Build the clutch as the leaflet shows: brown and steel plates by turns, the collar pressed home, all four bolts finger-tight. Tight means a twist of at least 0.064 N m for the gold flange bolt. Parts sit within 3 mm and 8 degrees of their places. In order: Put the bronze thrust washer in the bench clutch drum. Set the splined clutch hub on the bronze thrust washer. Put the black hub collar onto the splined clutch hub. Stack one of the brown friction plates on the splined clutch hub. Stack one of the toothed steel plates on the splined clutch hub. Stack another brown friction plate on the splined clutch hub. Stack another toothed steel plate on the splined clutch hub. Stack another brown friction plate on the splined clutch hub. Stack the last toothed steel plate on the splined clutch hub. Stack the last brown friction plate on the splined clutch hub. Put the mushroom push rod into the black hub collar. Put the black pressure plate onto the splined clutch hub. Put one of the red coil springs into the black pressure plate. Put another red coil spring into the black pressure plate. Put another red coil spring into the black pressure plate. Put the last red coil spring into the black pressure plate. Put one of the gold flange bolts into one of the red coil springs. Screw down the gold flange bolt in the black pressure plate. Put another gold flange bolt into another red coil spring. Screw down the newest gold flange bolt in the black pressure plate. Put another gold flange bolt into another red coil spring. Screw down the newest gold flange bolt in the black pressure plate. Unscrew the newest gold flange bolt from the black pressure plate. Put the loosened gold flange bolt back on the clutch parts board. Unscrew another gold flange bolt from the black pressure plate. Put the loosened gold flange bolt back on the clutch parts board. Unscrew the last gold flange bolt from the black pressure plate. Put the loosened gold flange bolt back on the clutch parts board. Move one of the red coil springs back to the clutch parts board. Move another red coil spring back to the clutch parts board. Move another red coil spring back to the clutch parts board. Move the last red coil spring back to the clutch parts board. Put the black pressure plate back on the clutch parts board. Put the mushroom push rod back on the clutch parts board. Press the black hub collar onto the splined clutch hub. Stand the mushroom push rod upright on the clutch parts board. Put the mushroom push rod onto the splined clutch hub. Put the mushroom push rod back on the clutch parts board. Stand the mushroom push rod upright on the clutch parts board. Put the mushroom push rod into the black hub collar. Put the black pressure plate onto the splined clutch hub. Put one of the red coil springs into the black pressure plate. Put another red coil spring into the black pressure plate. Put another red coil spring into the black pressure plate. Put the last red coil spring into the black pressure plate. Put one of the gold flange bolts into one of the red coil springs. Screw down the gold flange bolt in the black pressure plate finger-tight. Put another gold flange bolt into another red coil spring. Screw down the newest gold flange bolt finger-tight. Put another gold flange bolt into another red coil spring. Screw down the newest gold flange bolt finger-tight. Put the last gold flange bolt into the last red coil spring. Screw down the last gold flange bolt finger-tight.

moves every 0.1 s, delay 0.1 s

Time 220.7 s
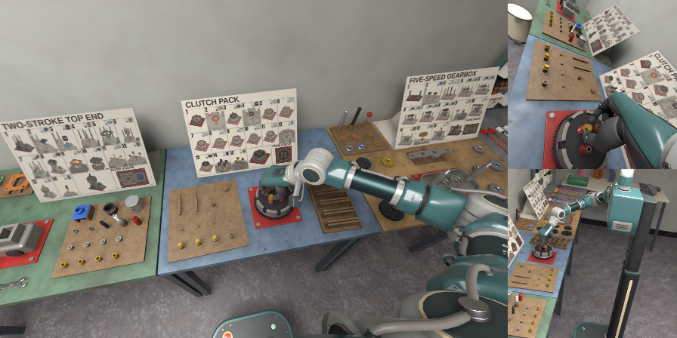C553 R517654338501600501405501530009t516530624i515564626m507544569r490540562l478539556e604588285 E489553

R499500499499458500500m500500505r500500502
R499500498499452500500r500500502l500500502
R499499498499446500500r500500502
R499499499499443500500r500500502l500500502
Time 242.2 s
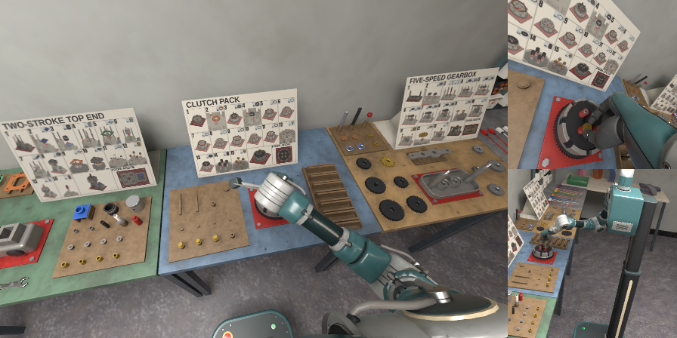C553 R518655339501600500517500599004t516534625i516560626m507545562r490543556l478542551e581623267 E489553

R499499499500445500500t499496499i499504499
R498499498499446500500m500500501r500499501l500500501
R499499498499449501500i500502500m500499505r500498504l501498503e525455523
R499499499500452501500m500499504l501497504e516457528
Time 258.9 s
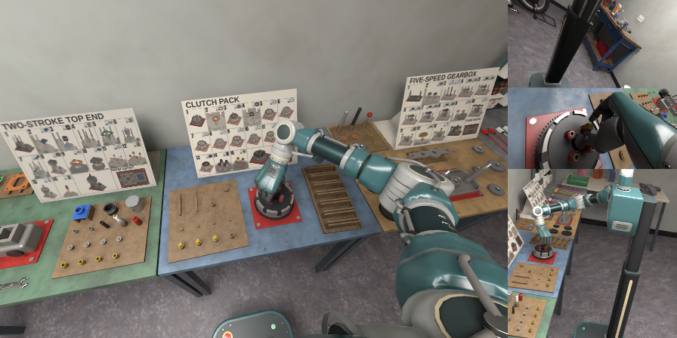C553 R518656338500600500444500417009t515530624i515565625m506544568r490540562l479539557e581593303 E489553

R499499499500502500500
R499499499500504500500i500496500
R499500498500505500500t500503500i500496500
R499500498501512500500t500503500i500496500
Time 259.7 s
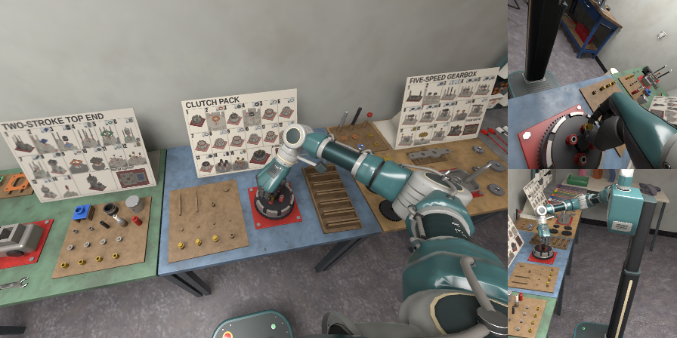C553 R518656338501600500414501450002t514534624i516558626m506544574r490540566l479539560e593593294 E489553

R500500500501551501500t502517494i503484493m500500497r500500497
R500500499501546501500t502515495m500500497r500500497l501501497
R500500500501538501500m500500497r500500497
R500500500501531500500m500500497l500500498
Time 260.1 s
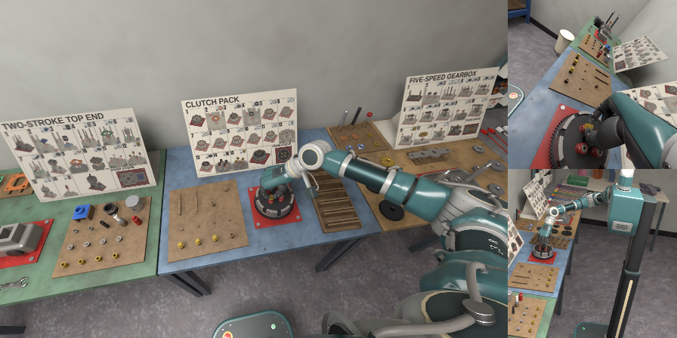C553 R518656338501600500401501512000t514536624i516558625m507544571r490540562l479540557e601591286 E489553

R500499499501527500500m500500497r500500497l500500498
R500500499501526500500
R500500499500526500500m500500497r500501497l500501498
R500499499500526500500
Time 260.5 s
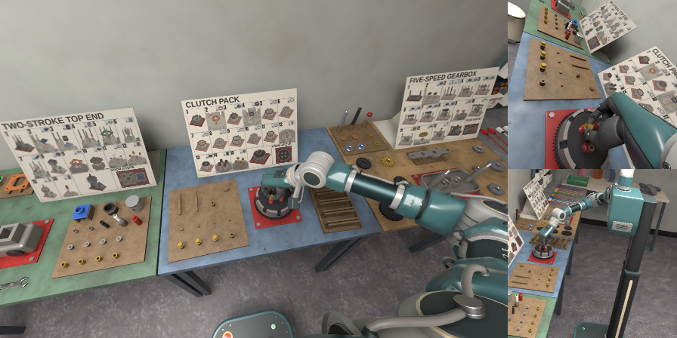C553 R518656338500600500417500556000t514536624i517558625m507544567r490540559l479540554e605592280 E489553

R500499499500527500500t503515495i502485494m500500497l500501498
R499500499501527500500
R500499500501527500500t503513496i501487496m500501498r500501499
R500499500501525500500t503508498i500493498l500501499
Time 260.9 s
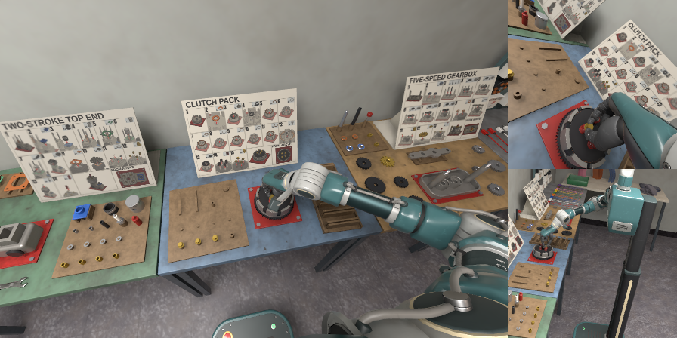C553 R518656338500600500441500581000t514536624i517558625m507544564r490541557l478541552e603597277 E489553

R500499500500515500500t504506498i500494498r499502499
R501499500500505499500t504508498i500492497
Rt501509497i501490496
Rt501510497i502489496
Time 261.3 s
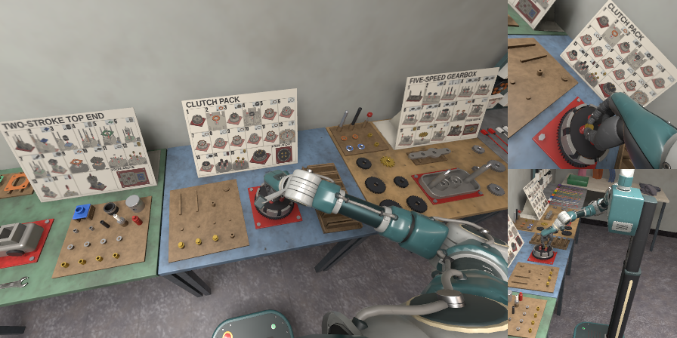C553 R518656338500600500462500592000t516536624i516558625m507545563r490543556l478542551e600603275 E489553

Rt500509497i501491497
Rt500503499i500498499
Rt500499500i499501500
R501498500t500498500i500502500
R500497500t500498500i500502500
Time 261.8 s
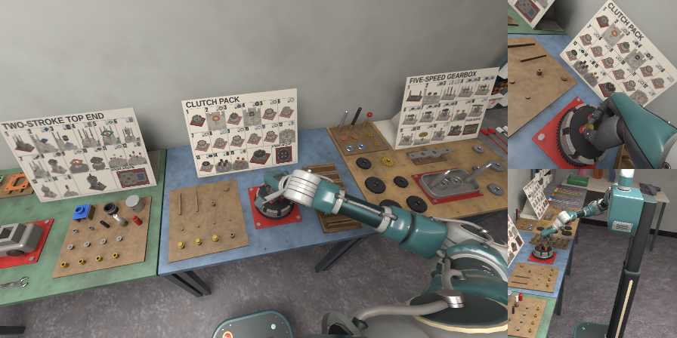C553 R518656338500600500462500592002t516535624i516559625m507545563r490543556l478542551e600603275 E489553

R499494499t500498500i500502500
R498491498t499497500i499502500e503493503
R498493498t499498500i499502500m500500502r500499501l500499501
Rt499498500i499502500r500499502l501498505
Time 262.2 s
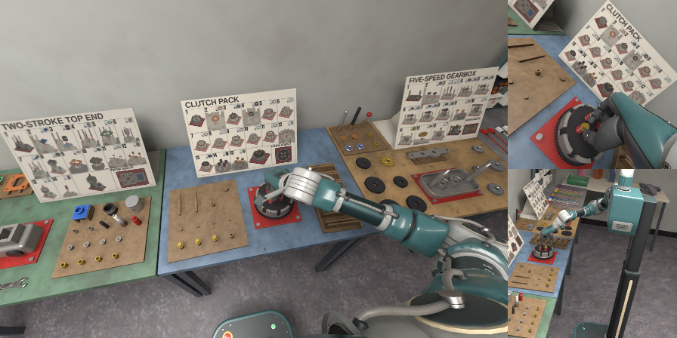C553 R518654339500600500462500592006t516533624i516561625m507545563r490543556l478542551e600602276 E489553

Rt499498500m500499507r500498506l500499503
Ri500501500m500497506r500499504l501498505
Rm500499507r500499507l500500503
Rm499500505
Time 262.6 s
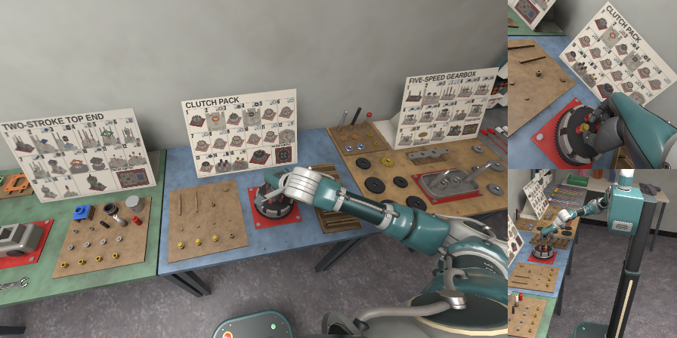C553 R518653338500600500462500592008t515530624i515564625m507543569r490541561l478540556e600601276 E489553

Rr500499503l500500502
Rr500500501
Rm500500501r500500501
Rl501500501
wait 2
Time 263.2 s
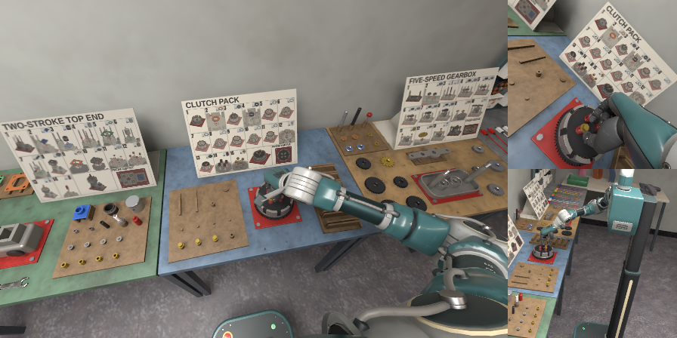C553 R518653338500600500462500592009t515530624i515564625m506543574r490540566l479540559e600601276 E489553

R499500499500487500500l500499501
R498500499500474500500
R500500500500469500500
R500502500500469500500
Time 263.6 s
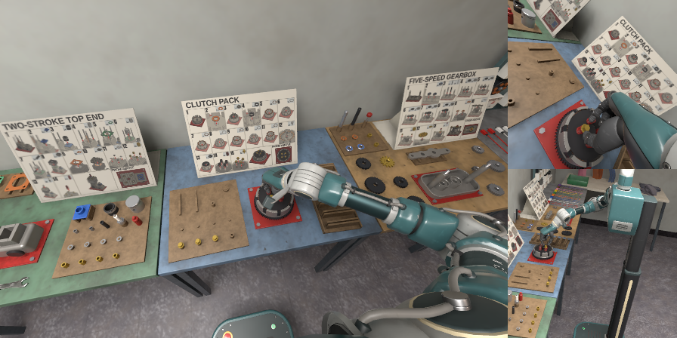C553 R518654338501600500436500577009t515530624i515564625m506543574r490540566l478539560e604595278 E489553

R499506499500471500500
R499508499500474500500
R499506499500484500500
hold
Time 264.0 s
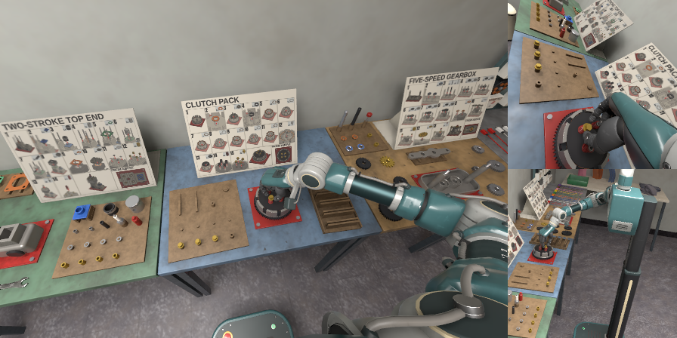C553 R518656339500600500413500550009t515530624i515564625m506543574r490540566l478539560e604591282 E489553

hold
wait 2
Rt500502500i500498500
Rt500504500i500496500
Ri500496500
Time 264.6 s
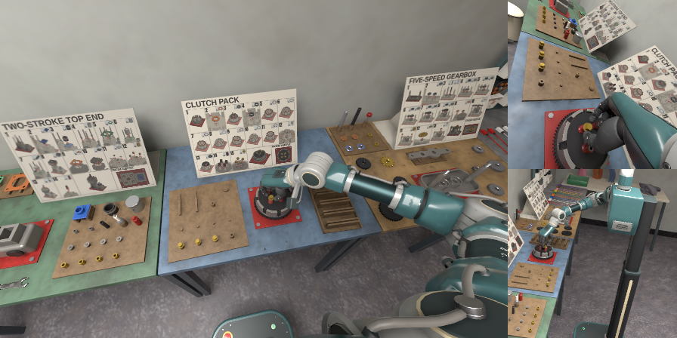C553 R518656339500600500413500549007t515531624i515563625m506543574r490540566l478539560e604591282 E489553

Rt500503500i501495500
Rt500503500i501495500
Rt500503500i501495500
Rt500502499i500496498
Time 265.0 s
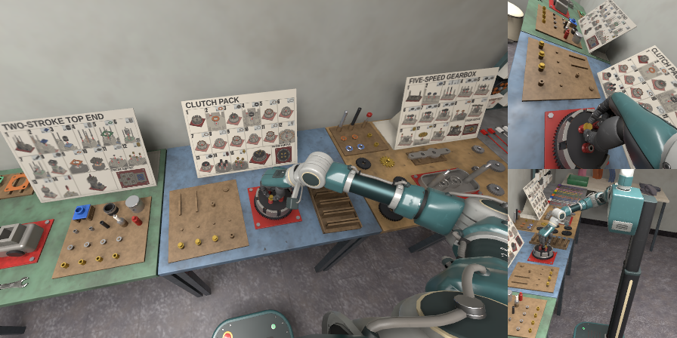C553 R518656339500600500413500549002t515534624i516558626m506543574r490540566l478539560e604591282 E489553

Rt501509497i501491496m500500498r500500497l501501498
Rt501515495i502485494m500500497
Rt502516494i503485494m500500497r500500497l501501497
Ri503485494m500500497r500500497
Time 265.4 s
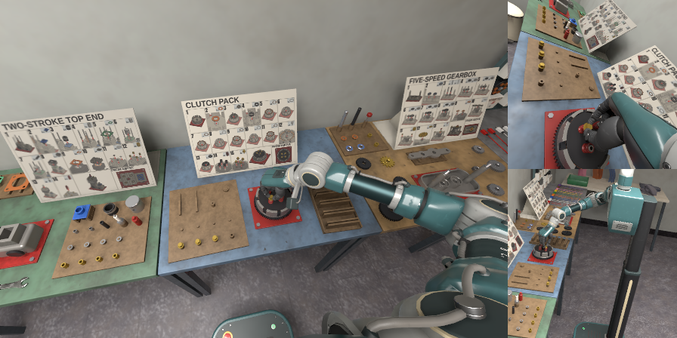C553 R518656339500600500413500549000t515535624i516557625m506543571r490540563l479540557e604591282 E489553

Rm500500497r500500497l501500498
Rt501515495m500500497r500500497l500500498
Rm500500497r500500497l500500498
hold
Rm500500497r500501497l500501498
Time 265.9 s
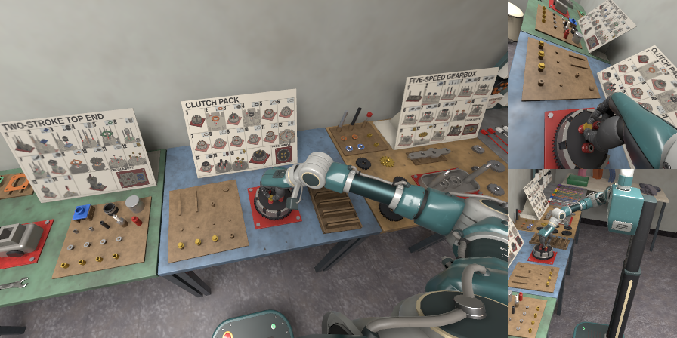C553 R518656339500600500413500549000t516535624i517557625m506544567r490540560l479540554e604591282 E489553

hold
R499499498500501500500m500500497l500501498
R499499499500509500500
R499499499500517500500m500501498r500501499l500501498
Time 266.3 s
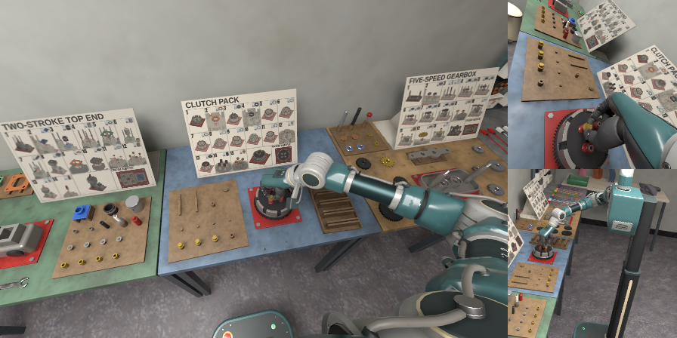C553 R518656338500600500414500551000t515535624i517557625m506544564r490541557l478541552e604591282 E489553

R499499498500521500500
R500499499500522500500
R500499499501522500500t504515495m500501500r500501499
R500499499501520500500
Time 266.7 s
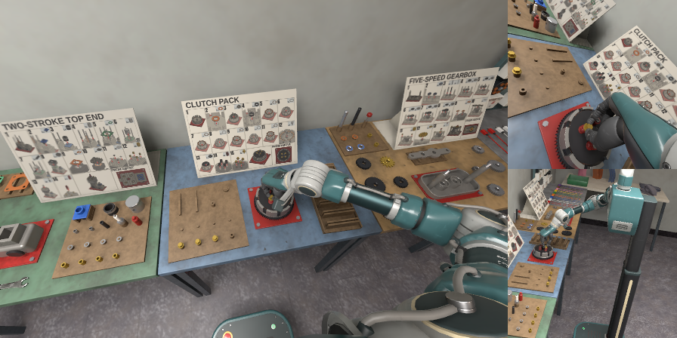C553 R518656338500600500437500578000t513536623i517557625m506545563r490542556l478542551e603596278 E489553

R500499499500513500500
Rt507515495
hold
hold
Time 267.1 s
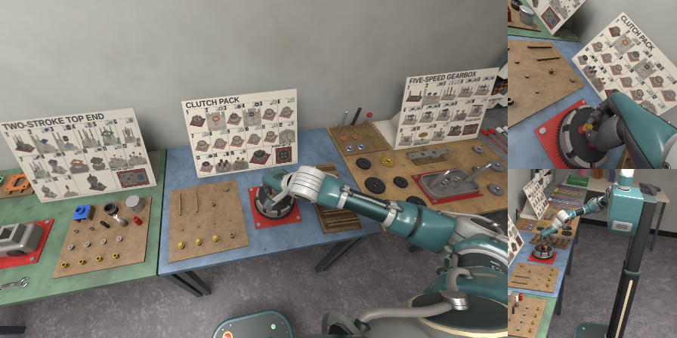C553 R518656338500600500446500584000t512536623i518557625m506545563r490543556l478542550e602599277 E489553

R499499499500511499500t509515495
R499499499500520500500
R499499499501515500500
hold
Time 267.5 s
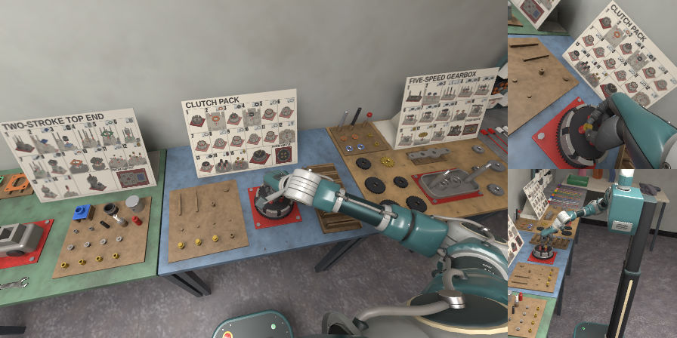C553 R518657339500600500462500593000t512535623i518557625m506545563r490543556l478542550e600603275 E489553

hold
R499499499500510500500t510518493i501484493
R499499499500518500500t510520493i501482493
R499499498500514500500
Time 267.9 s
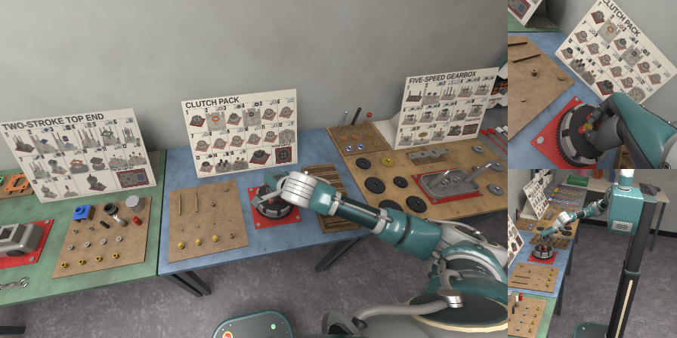C553 R517657339500600500475500597001t512535624i516557625m506545563r490543556l478542550e597606275 E489553

Rt511520492
R500499499t512520492
Rt513520492
Rt510516495i502487495
R500498499t504505499i501495499
Rt500499500i500501500e502497503
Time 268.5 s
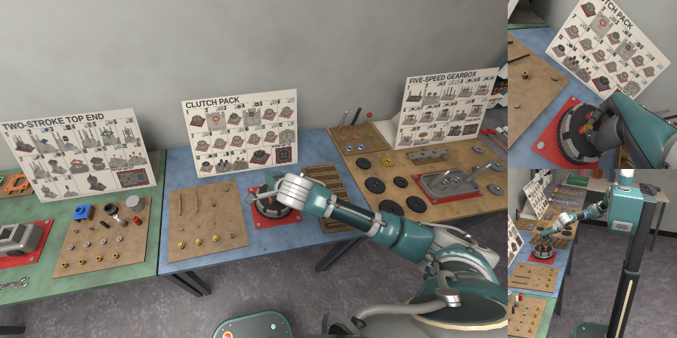C553 R518656338500600500479500598001t511535624i516557625m506545563r490543556l478542550e596607275 E489553

R500497499t500499500i500501500
R500496499t500498500i499502500
R499494498t500498500i499502500
R498492498t500497500i499503499
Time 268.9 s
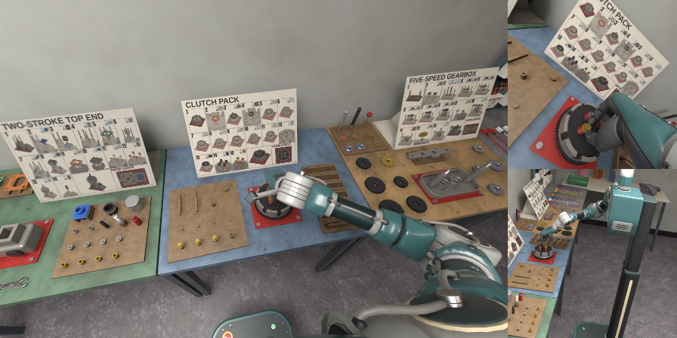C553 R518655339500600500480500598005t511533624i516560626m506545563r490543556l478542550e597606276 E489553

R499493498i500503499r500500501
R499497499t502498500i499503500m500501503r500497503l500499501
Rt503499500m500498507r500498506l501498505
Ri500501500m500498508r500499504l501497505
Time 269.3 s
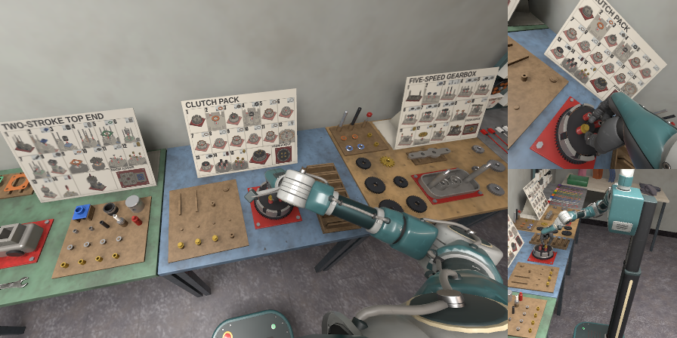C553 R518653338500600500480500598009t513530624i515564625m506545566r490540559l478541552e597606276 E489553

R498498498500498500500t502497501i500503500m500499504r500500503l501499506
R490492493500488499500m500501503r500500502l500499504
R481487487500477499500m500500502r500500502l500500503
R472492482500471500500m500499503r500500502l500500502
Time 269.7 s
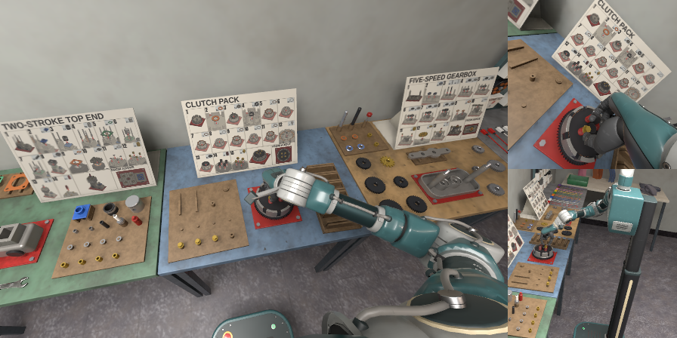C553 R514650336501600500463500593013t514527625i515567625m507544572r490540563l478539558e597604278 E489553

R468501479500470500500m500500502r500500502
R465506478500470500500m500500502r500500502
R465506478499470500500r500500502
R465506477499470500500
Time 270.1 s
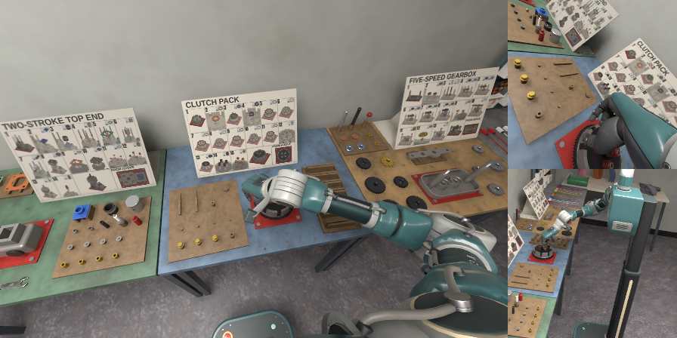C553 R501651329501600500430501572013t514527625i515567625m507543574r490540565l478539560e596603281 E489553

R465507477500470500500
R465507477500470500500
R465506478500470500500
R465506478500470500500
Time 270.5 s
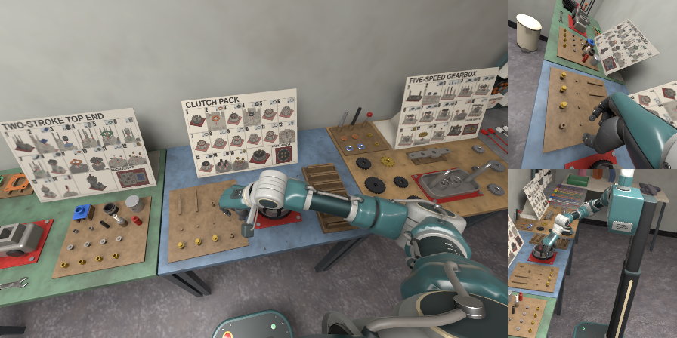C553 R484655318501600500404501528013t514527625i515567625m507543574r490540566l479539560e586604290 E489553

R467508478499471500500
R471513481499471500500
R477516485500473500500
R487511491500483501500
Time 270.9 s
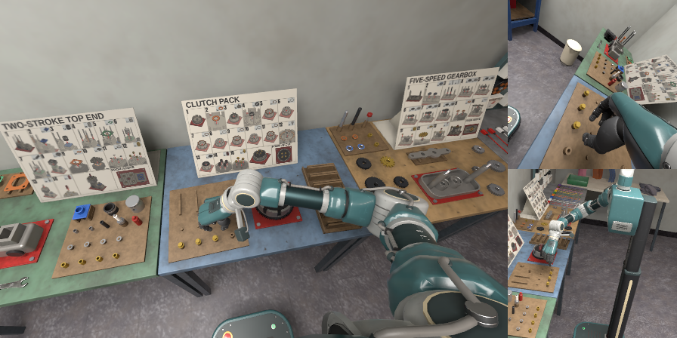C553 R472660311501600500401501486013t514527625i515567625m507543574r490540566l479539560e574605298 E489553

R496504496
hold
hold
R500513499
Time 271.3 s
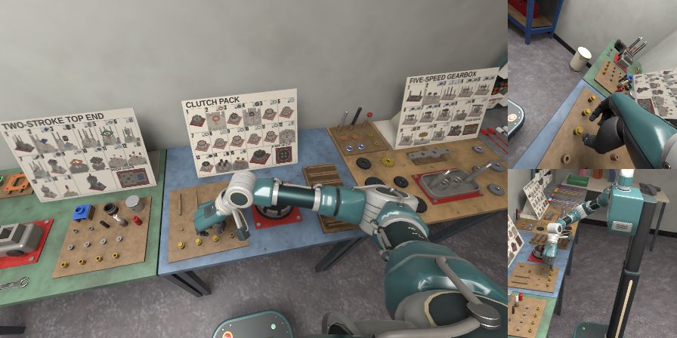C553 R471661310500600500402500481013t514527625i515567625m507543574r490540566l479539560e573606298 E489553

R500525499e498505496
R500525498
R499516499
R499509498
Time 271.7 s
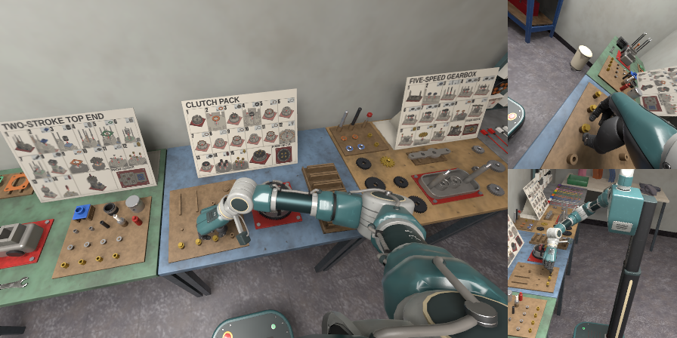C553 R471670310500600500402500481013t514527625i515567625m507543574r490540566l479539560e572608297 E489553

R500503499
R500500499
hold
Rt501504500i500497500
Rt501506500i500495500
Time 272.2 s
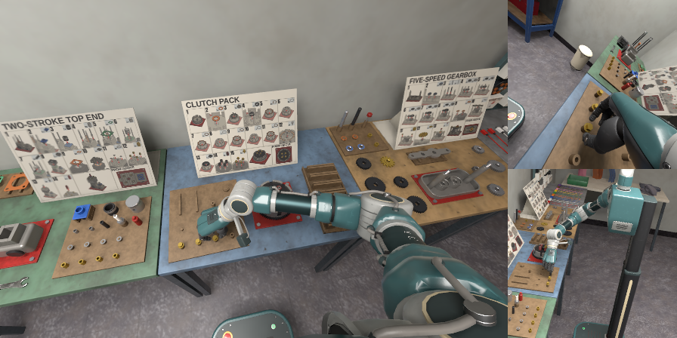C553 R471671310500600500402500481012t515528625i515566625m507543574r490540566l479539560e572608297 E489553

Rt500506500i500495500
Rt500506500i500494500
Rt500505500i501494500
Rt500506500i501494500
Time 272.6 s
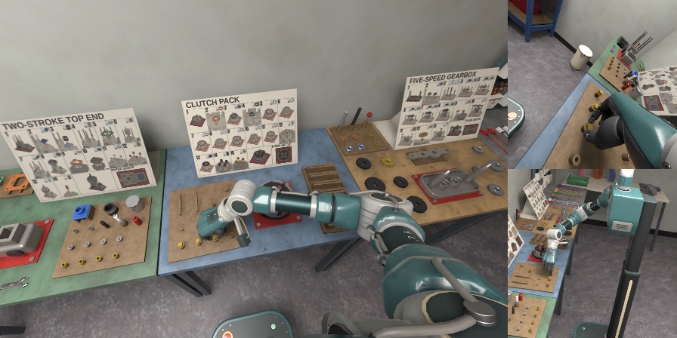C553 R471671310500600500402500481002t515535625i516560626m507543574r490540566l479539560e572608297 E489553

R499498499t500503499i500497499
R500490499t501507497i501493497m500500498r500500498l500500499
R503480502500498500500m500500497r500500497l501500497
R512472509500493500500t501509498i501492498m500500497
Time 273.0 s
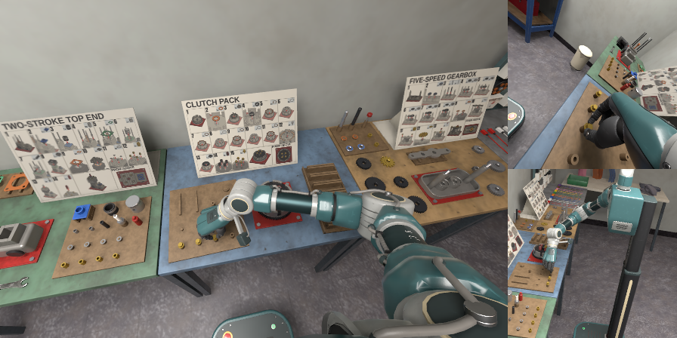C553 R472667310500600500402500480000t515536624i516559625m507544573r490540564l479539558e573607298 E489553

R522468516500488499500m500500497r500500497l501500497
R530470522500483499500m500500497r500500497
R535474525500479500500m500500497l500500498
R537477527499478500500m500500497r499501498l500501498
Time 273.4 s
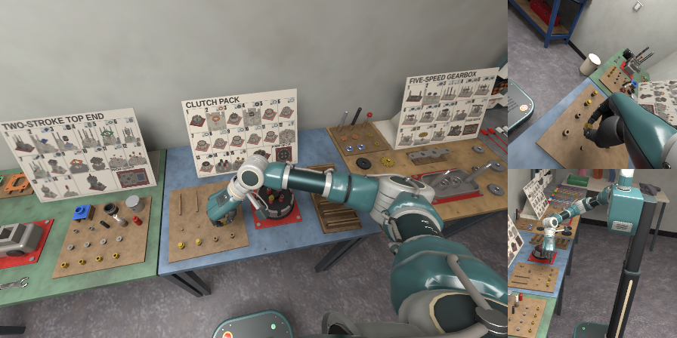C553 R484654319500600501409500458000t515536625i516559626m507544569r491540561l479539555e579597302 E489553

R538479527499478499500
R538482528500478499500m500500497r500501498
R539486528500477499500
R540489529499477499500
